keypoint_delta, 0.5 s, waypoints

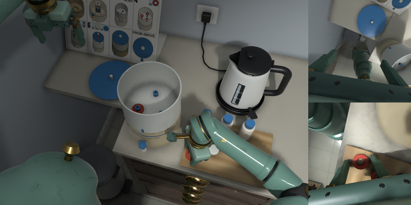R 73 896 314, -14 99 -3, -22 0 98, 54. L -299 566 548, 0 100 0, 99 0 -14, 110. Camera 919, -5 86 50, 100 6 0

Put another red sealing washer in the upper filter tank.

R500502501501500499500501499 L500500500
